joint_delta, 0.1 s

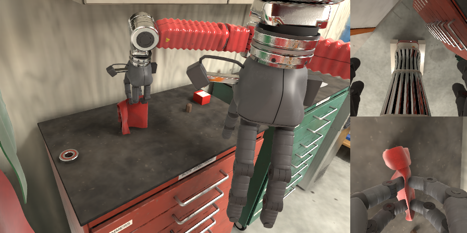R joints 89 39 -85 64 -110 90 -102, 669 -398 130, 18 -25 -95, 55 -77 31, 0, tips 18 -8 144, 18 7 143, -18 8 144, -18 -8 143. L joints 132 14 -111 102 -51 75 -15, 400 -5 266, 0 0 -100, 0 -100 0, 126, tips 18 74 147, 18 -74 147, -18 -74 147, -18 74 147. Torso joints 566. Camera 477 235 479, 8 -84 -53, -99 -14 7

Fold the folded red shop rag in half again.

R491514490570476499559500t500521488i500472483m500470481r500530482 L500501500500500500500500
